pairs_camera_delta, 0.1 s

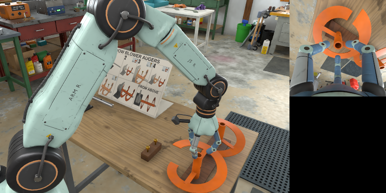R 187 182 800, -1 87 49, 59 -39 71, 48, tips 0 -32 147, 28 16 147, -28 16 147. Base. Camera 694, 2 -87 -49

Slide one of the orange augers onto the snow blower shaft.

position x=+0 y=+4 z=+2 grip=+1 index index_x=+0 index_y=+0 index_z=+0 middle middle_x=+0 middle_y=+0 middle_z=+0 | base forward=+0 left=+0 turn_left=+0.0
